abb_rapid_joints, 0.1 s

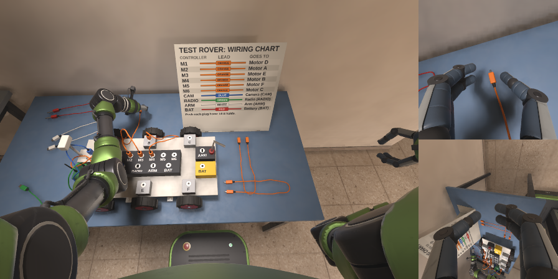R joints 70 15 119 66 -100 143, 375 -557 1086, 41 19 -89, -91 -4 -42, 24, tips 0 -22 145, 12 20 147, -12 20 146. L joints 17 31 58 41 -77 34, 759 338 868, 69 6 -72, -22 -93 -29, 42, tips 0 30 146, 12 -30 147, -12 -29 147. Torso joints 658. Base. Head -1 60. Camera 100 -3 1647, 50 -1 -87, -3 -100 0
T_ROB_R: MoveAbsJ [70.2,14.6,119.1,66.3,-100.5,143.0], vmax, fine, tool0;
T_ROB_R: g_MoveTo 24.5;
T_ROB_R: Set_thumb [0.0,-21.6,145.3];
T_ROB_R: Set_index [11.5,19.8,146.8];
T_ROB_R: Set_middle [-11.5,20.2,146.3];
T_ROB_L: MoveAbsJ [17.5,30.6,58.1,41.2,-77.3,33.5], vmax, fine, tool0;
T_ROB_L: g_MoveTo 42.4;
T_ROB_L: Set_thumb [0.0,30.1,145.7];
T_ROB_L: Set_index [11.5,-29.7,147.2];
T_ROB_L: Set_middle [-11.5,-29.1,147.0];
Set_torso [658.2];
Set_base [0.0,0.0,0.0];
Set_head [-1.5,60.0];

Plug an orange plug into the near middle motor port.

T_ROB_R: g_MoveTo 24.3;
T_ROB_R: Set_thumb [0.0,-21.4,145.2];
T_ROB_R: Set_index [11.5,19.7,146.9];
T_ROB_R: Set_middle [-11.5,20.3,146.3];
T_ROB_L: MoveAbsJ [17.4,31.0,53.4,42.1,-73.7,30.3], vmax, fine, tool0;
T_ROB_L: g_MoveTo 23.2;
T_ROB_L: Set_thumb [0.0,20.5,144.7];
T_ROB_L: Set_index [11.5,-19.6,146.2];
T_ROB_L: Set_middle [-11.5,-20.1,146.0];
